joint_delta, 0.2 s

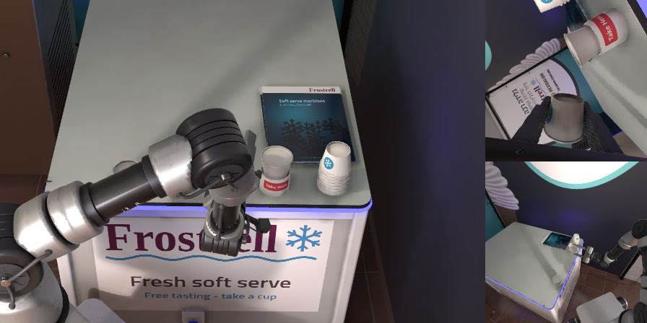R joints 35 59 21 118 -61 -71 123, 612 57 158, 80 60 -2, -38 48 -79, 56. Torso joints 256. Camera -323 -786 1269, 55 49 -68, 69 -72 4

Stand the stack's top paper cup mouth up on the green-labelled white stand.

R533518535564495510704499
